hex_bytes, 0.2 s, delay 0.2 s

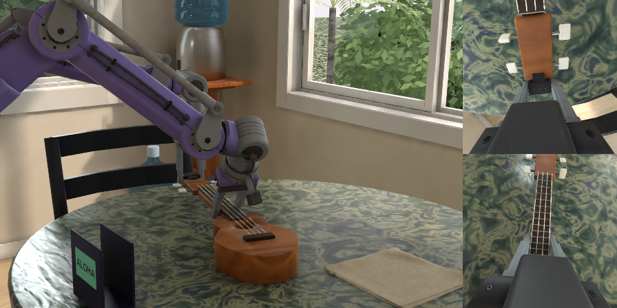R -9 487 1446, -19 81 56, 94 0 33, 36. L -98 487 1702, -1 100 3, -94 0 -33, 43. Camera 534, 0 24 97, 100 -1 0

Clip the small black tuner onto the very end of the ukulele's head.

800800800800800800FFF7E88048047F780E7FE955
